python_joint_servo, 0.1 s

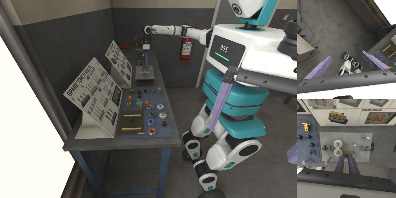R joints 76 82 -72 93 -92 95 21, 407 -517 129, 0 -1 -100, -20 -98 1, 15. L joints 155 78 -119 116 -62 115 -89, 306 378 323, 0 0 -100, 76 -65 0, 128. Torso joints 373. Base. Camera 532 523 542, -11 -80 -59, -99 13 1
right.servo_j([1.323, 1.439, -1.249, 1.616, -1.606, 1.650, 0.370])
right.gripper.move(0.015)
left.servo_j([2.702, 1.357, -2.071, 2.026, -1.085, 2.014, -1.560])
left.gripper.move(0.128)
torso.move(0.373)
base.move(0.000, 0.000, 0.000)

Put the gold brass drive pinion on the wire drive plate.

right.servo_j([1.317, 1.442, -1.251, 1.621, -1.606, 1.642, 0.372])
right.gripper.move(0.010)
